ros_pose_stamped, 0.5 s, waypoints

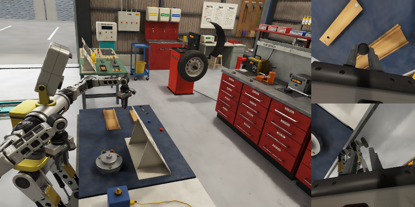R 263 -332 231, 0 0 -100, -35 -94 0, 29. L 383 510 135, 0 1 -100, -56 -83 -1, 26. Base. Camera 657 -1073 886, -2 91 -41, 100 5 6
right_pose: {position: {x: 0.2633, y: -0.3325, z: 0.2312}, orientation: {x: 0.985, y: -0.175, z: 0.000, w: 0.001}}
right_gripper: {position: 0.0295}
left_pose: {position: {x: 0.3828, y: 0.5100, z: 0.1351}, orientation: {x: -0.956, y: 0.295, z: -0.001, w: 0.003}}
left_gripper: {position: 0.0259}
base: {forward: 0.0000, left: 0.0000, turn_left: 0.000}

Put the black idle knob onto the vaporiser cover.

left_pose: {position: {x: 0.3362, y: 0.3195, z: 0.1569}, orientation: {x: -0.996, y: 0.092, z: 0.000, w: -0.001}}
left_gripper: {position: 0.0193}
base: {forward: -0.0001, left: 0.0000, turn_left: 0.000}
